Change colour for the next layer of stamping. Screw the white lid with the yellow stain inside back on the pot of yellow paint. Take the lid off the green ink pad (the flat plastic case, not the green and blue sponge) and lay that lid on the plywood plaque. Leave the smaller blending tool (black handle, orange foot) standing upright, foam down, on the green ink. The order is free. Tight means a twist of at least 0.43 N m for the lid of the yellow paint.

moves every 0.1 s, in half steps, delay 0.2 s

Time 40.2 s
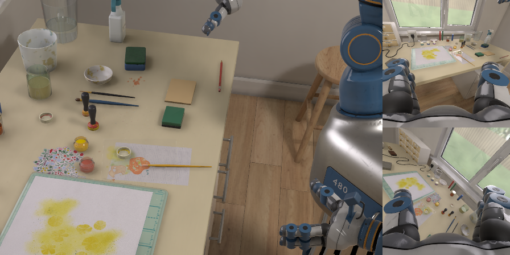C538 R512679590412522458453459578115t500428616i515570617m485570617e612613600 L566725468415509551550488586115t500572616i515429617m485429617e642648443

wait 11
Re491496483
Re486494472
R500500500e487494474
Re487496476
Re485496476
Re485496476
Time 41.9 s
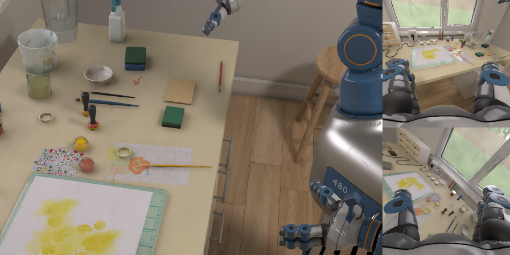C538 R511679590412522458453459578115t500428616i515570617m485570617e610612596 L566725468415509551550488586115t500572616i515429617m485429617e642648443

Re485496476
R500504500t500502500i500496500m500496500e486498480
R502516498501498494500t500509500i500491500m500491500
R500532492504496487500t500512500i500488500m500488500
R500554488506494478500t500511499i500489499m500489499
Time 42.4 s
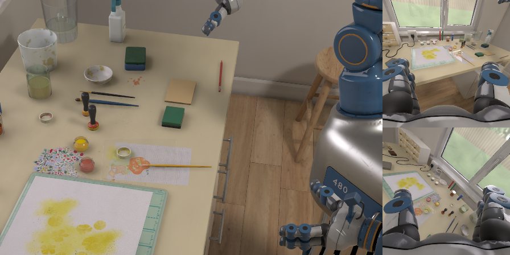C538 R511679590412522458453459578115t500429616i515570618m485570618e606611590 L566725468415509551550488586115t500572616i515429617m485429617e642648443

R499576484508494468500t500510499i500490499m500490499
R498594478511492461500t500511500i500489500m500489500
R500606478512490459500t500512499i500488498m500488498
R502612479514492457500t500512497i500488496m500488496
R505612485516492456500t500512495i500488494m500488494
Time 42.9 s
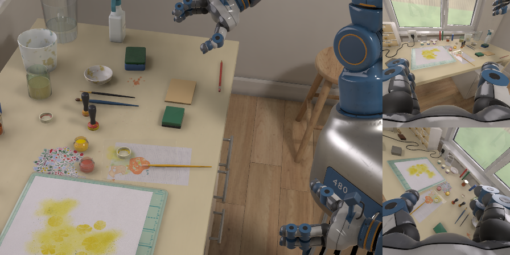C538 R511699586425548455438469572083t500446616i515552617m485552617e597614598 L566725468415509551550488586115t500572616i515429617m485429617e642648443

R508612486519492460500t500513492i500488493m500488493
R508612488521494461500t500504499i500496500m500496500
R506612491524496465500t500500499i500499500m500499500
R500602492523500471500t500503498i500497498m500497498e426556541
R493578487520504480500t500506498i500495498m500495498e440558546
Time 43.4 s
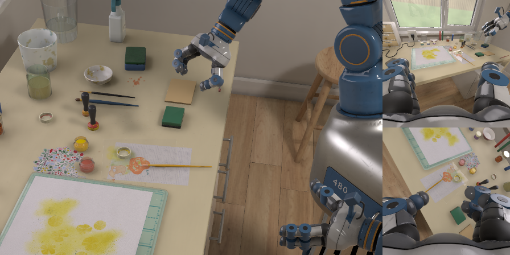C538 R512727582449576460425484564053t500461610i515537611m485537611e582621608 L566725468415509551550488586115t500572616i515429617m485429617e642648443

R483554487518506490500t500500499i500501500m500501500
R473542485516510497500t500500499i500500499m500500499
R452536475511518506500t500505498i500496498m500496498
R428526465507528517500t500501499i500499499m500499499
R414518466498538529500t500503498i500498499m500498499
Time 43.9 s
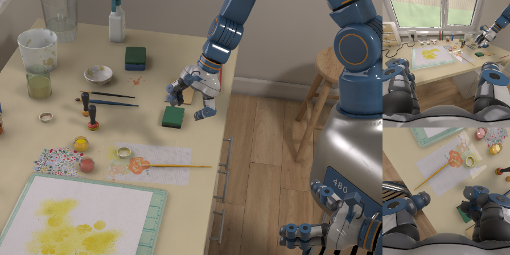C538 R509748578462589477425484564051t500462609i515536611m485536611e566637619 L566725468415509551550488586115t500572616i515429617m485429617e642648443

R413514470489542537500t500499500i500501500m500501500
R422524485483544540500t500499500
R432540495479546539500
R444554505478542535500
R457558510483536528500e482632512
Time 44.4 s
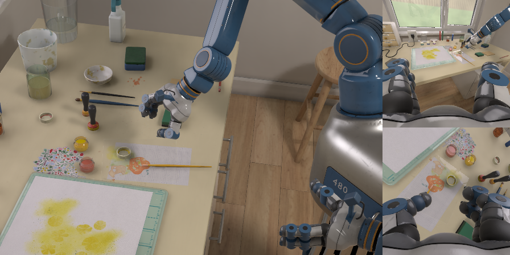C538 R488754570435576491456473586047t500465608i515534610m485534610e551664627 L566725468415509551550488586115t500572616i515429617m485429617e642648443

R472548512488526521500e491598504
R485532509492516514500e496560501
R494516503
R500506502498502502500
hold
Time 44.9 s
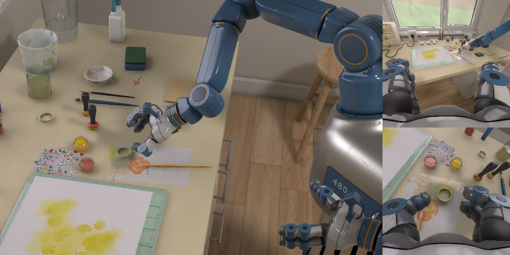C538 R477767572419558503489480597048t500464608i515535610m485535610e546693630 L566725468415509551550488586115t500572616i515429617m485429617e642648443

hold
R496504501
R490510502
R484516501
R480522502
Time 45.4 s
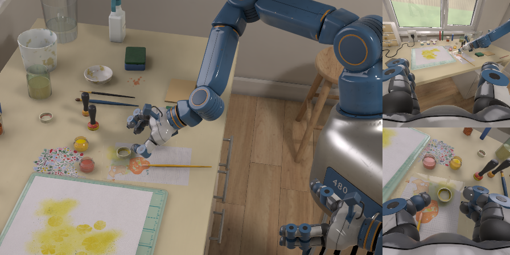C538 R476768572418557504491481598048t500464608i515535610m485535610e546695630 L566725468415509551550488586115t500572616i515429617m485429617e642648443

R478528502
R476530505
R478528504
R482524501
R488518500
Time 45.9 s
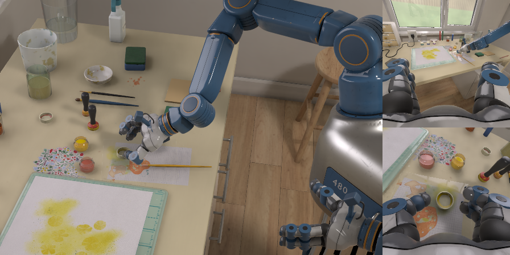C538 R471774573418558503491481598048t500464608i515535610m485535610e545700627 L566725468415509551550488586115t500572616i515429617m485429617e642648443

R492512502
R496508501
hold
hold
R500502502t500503500i500498500m500498500
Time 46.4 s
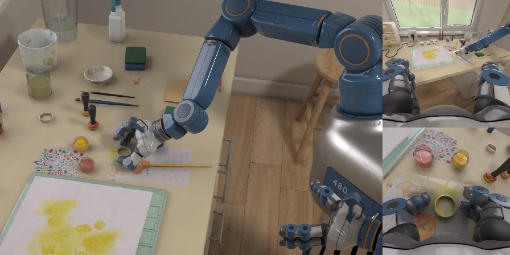C538 R467779573418557503491481598048t500464608i515535610m485535610e544703625 L566725468415509551550488586115t500572616i515429617m485429617e642648443

Rt500509500i500492500m500492500
Rt500512500i500489500m500489500
R500500500t500511500i500488500m500488500
Rt500502499i500498499m500498499
Rt500502498i500499498m499497498
Rt500502497i500500498
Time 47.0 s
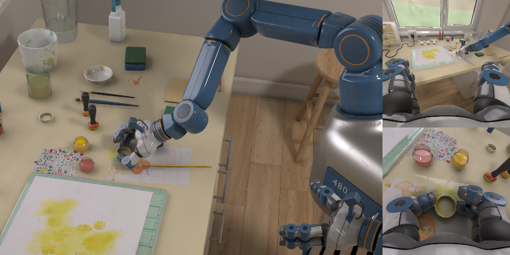C538 R467779573418557504491481598030t500474609i515525610m485528611e544703625 L566725468415509551550488586115t500572616i515429617m485429617e642648443

Rt500503498i500499499m500496498
Rt500502500m500497499
Rt500501500i500500501
hold
hold
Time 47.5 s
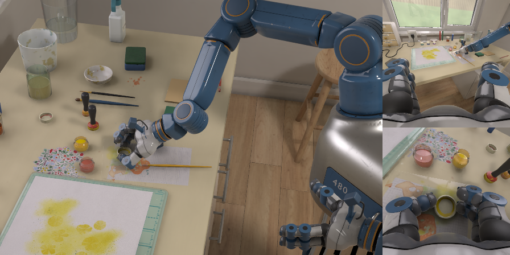C538 R467779573418557503490481598030t500473608i515525608m485528610e544703625 L566725468415509551550488586115t500572616i515429617m485429617e642648443

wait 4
R500492500 L493500505500502498500t500499500i500502500m500502500
R502484500 L484502511499504496500t500492500i500508500m500508500
R500468502e504476509 L471504518498506492500t500488500i500512500m500512500
R500452502e504468509 L458506525498508490500t500489500i500511500m500511500
R504434497498500498500e504448511 L445506533497510486500t500489499i500511499m500511499
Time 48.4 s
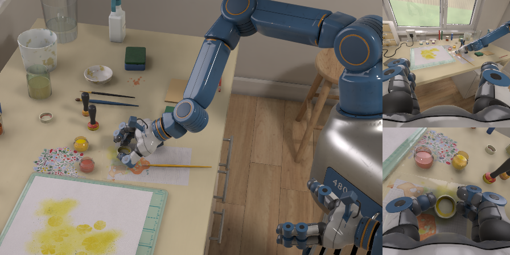C538 R467778573418557503490481598031t500473608i515525609m484528610e544702625 L564725469416511553551488585115t500570616i515432618m485432618e641648443

R509426492491500496500e511438516 L438508539497512484500t500489500i500511500m500511500
R517424482480498492500m501497499e519436523 L439506544497512484500t500489500i500511500m500511500
R523426473467498486500t500502499i500499500m501496499 L442502548497512482500t500489500i500512500m500512500
R533444463455500480500t500503499 L447502551497512482500t500489500i500511500m500511500
R540462455447500478500i500499499 L449500553495514483500t500489500i500511500m500511500
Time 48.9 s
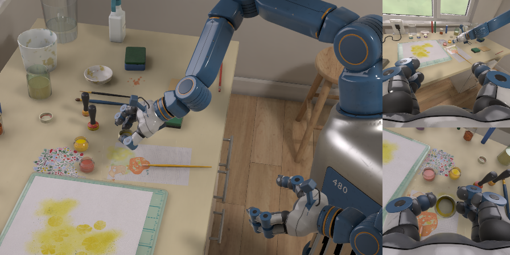C538 R469760571420560498489489599031t500473608i515525609m484528610e546688629 L549727478423522561558482580082t500553616i515449618m485449618e630648448

R543480451442500477500i500499499m501496498e529506533 L452500554494514481500t500498500i500502500m500502500
R543492451442500475500t500504498i500498499m501495498e527526533 L450496557496514480500t500490498i500508499m500508499
R545496450442500475500e524532528 L453494560496514480500t500496500i500504500m500504500
R545498450442502475500e523540526 L455494562496516480500t500492499i500506499m500506499
R548500452442502473500e525546526 L460492565496516480500t500499500i500501500m500501500e473502530
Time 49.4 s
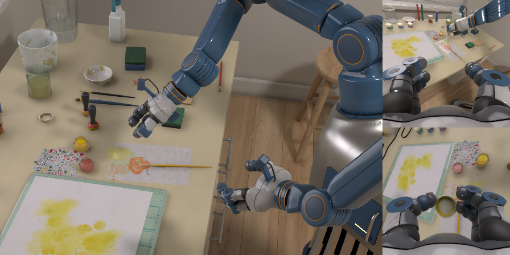C538 R480751559434567467492538592029t500474608i515524608m485527610e553684637 L535727493437537569564474572060t500542616i515460618m485460618e617647458

R546500456442500473500e525550524 L464492566496516478500e455500560
R545500461442500475500e527552521 L469496561496516480500t500502500
R542502465442500475500t500503499m502495498e524544518 L473498562497514482500
R543500471442498473500e518532511 L479506551498508488500
R544498473442498473500 L484512542498506492500
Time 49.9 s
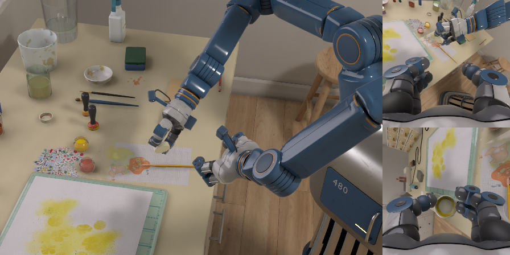C538 R493751547449555433509580559028t500474607i515523608m484527610e560697644 L524725510457549576569464563051t500537616i515464617m485464617e605647474

R541490482444498474500e502498502 L485518536
R538480488444496474500m501494498e496484499 L484522534
R533470493449494477500 L485520529
R528466497458494482500 L489516525
R520468498469496488500 L491512518
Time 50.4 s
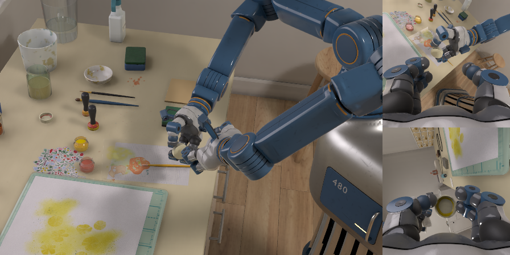C538 R504749541460523411532594510028t500474608i515523608m485527610e563701646 L519730522465553577569460560052t500538616i515463617m485463617e598652481

R512476500480498492500 L494508513
R506486501489498496500t500502499i500501500m501496498 L497504507
Rt500501500i500502501
hold
hold
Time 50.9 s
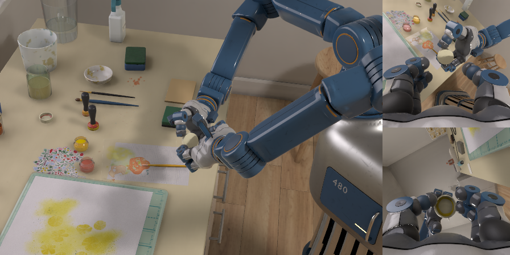C538 R508742541465503406543590487028t500474608i515523608m485527610e563699646 L516733526465553577569460560052t500538616i515463617m485463617e595655483

Rt500502499m501497499 L499500504
L498504511
L496510519
L492514524
L491516526
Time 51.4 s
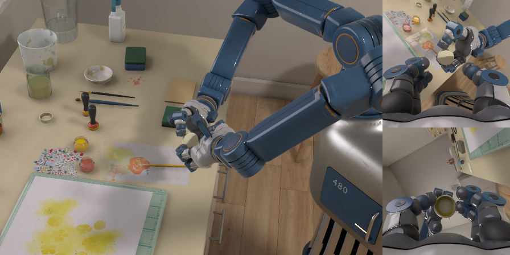C538 R508742541465503406542590487030t500473608i515524609m485527610e563699646 L516733527465553577569460560052t500538616i515463617m485463617e595655484

L490514524
L492512522
L493510518
L496506511
hold
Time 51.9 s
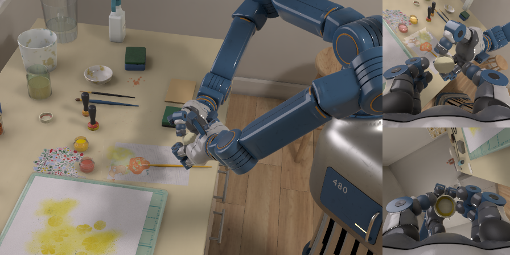C538 R508742541465503406542590487030t500473608i515524609m485527610e563699646 L514737534465553577569460560052t500538616i515463617m485463617e592659487

L500500502
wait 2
Lt500495500i500505500m500505500
Lt500489500i500511500m500511500
Lt500489500i500512500m500512500
Lt500488500i500512500m500512500
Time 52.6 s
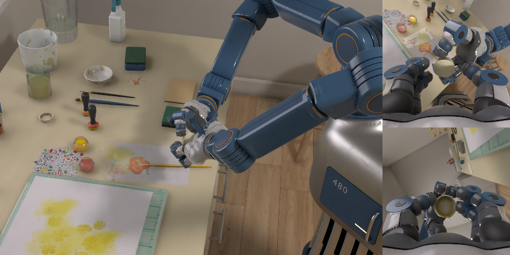C538 R508742541465503406542590487030t500473608i515524609m485527610e563699646 L513738535465553577569460560049t500536616i515465617m485465617e592660488

Lt500490500i500510500m500510500
Lt500500499i500501499m500501499
Lt500500498i500501498m500501498
Ri500499500m502496499 Lt500500498
L500500502t500496498i500504498m500503498
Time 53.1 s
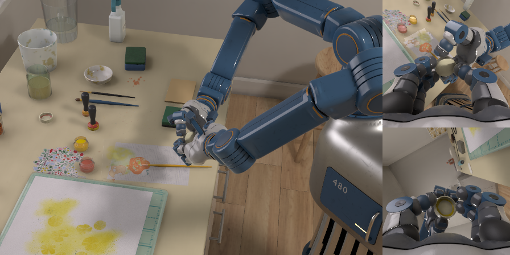C538 R508742541465503406542590487030t500474608i515524609m485527610e563699646 L513738535464553577569460560026t500525616i515476618m485476617e592659488

Lt500495499i500505499m500505499
Lt500495499i500505499m500505499
Lt500496499i500504499
Li500504499m500503499
Lm500503499
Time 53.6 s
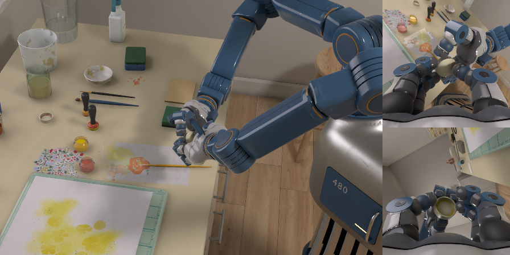C538 R508742541465503406542590487029t500474608i515523609m486527610e563699646 L513738535464553577569460560020t500521613i515478616m485479616e592660488

Lt500498500i500503499
Rm501496499 Li500503499
Rt500503499 Lm500502500
Rm500496498 Lt500499500m500503500
Rt500503498m500495498 Lt500499500i500503500
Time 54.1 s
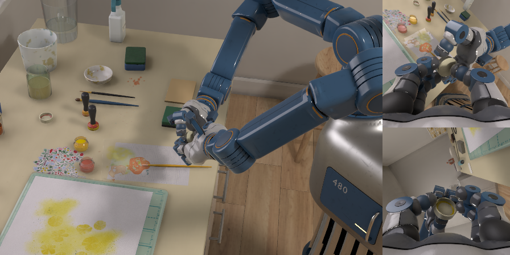C538 R508742541465503406542590487029t500474608i515523609m486527610e563699646 L513738535464553577569460560015t500518613i516481615m484481615e592660488

Rt500502499m500497499
Rt500501500m501499500 Lt500498499i500503499m500502499
Rt500499500i500501500m501501500 Li500504499m500503499
Rt500498500i500502500m501502500
Rt500497500i500503500m501502500 Lt500500501i499502500m501502500
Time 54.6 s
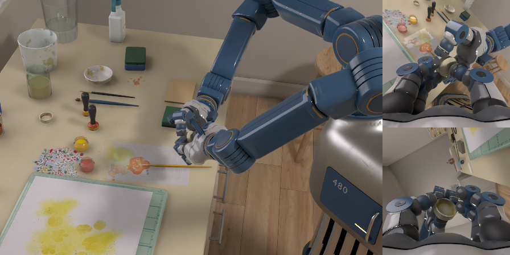C538 R508742541465503406542590487029t500474608i515523609m485528610e563699646 L513738535464553577569460560012t500517613i516482616m484483615e592660488

Rt500496500i500504500m501503500 Lt500503502i499499501m501499501
Rt500493500i500508500m500508500
Rt500493500i500509500m499510501
Rm499510501
Rm499503500 Lt500499500i500501500m500501500
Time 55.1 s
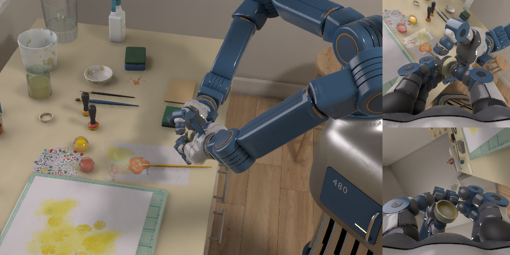C538 R508742541465503406542590487039t500468608i515529609m486531609e563699646 L513738535465553577569460560013t500518614i515483616m485482616e592660488

Rm500499500 Lt500501502i500499501m500500501
Rt500499500 Lt500501500m500500501
Lt500502501i500498501m500499501
Lt500501501i500499501
hold
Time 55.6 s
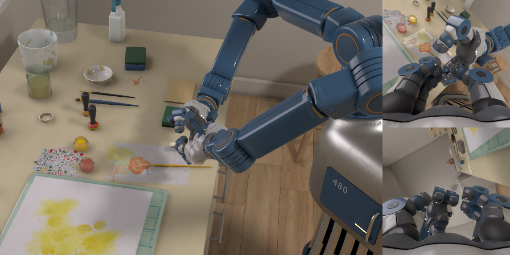C538 R508742541465503406542590487048t500464608i515534609m485536610e563699646 L513738535465553577569460560014t500519615i515483617m485482617e592660488

hold
hold
hold
hold
hold
